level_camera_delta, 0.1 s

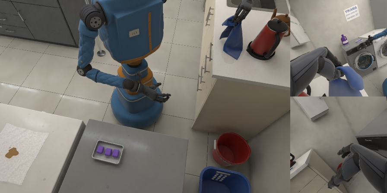R 110 990 663, 83 35 43, 46 0 -89, 89, tips 17 -6 124, 28 99 125, 6 100 124, -17 100 121. L 564 762 1053, -37 89 -28, 20 37 91, 4, tips 16 -32 125, 24 -52 125, 6 -52 126, -13 -48 121. Camera 1888, -1 85 53, 100 1 0

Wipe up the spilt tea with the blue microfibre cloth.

R500500500500500500499t500500500i500499500m500500500r500500500 L489462465490501504496t503475491i499514495m500507496r500500500
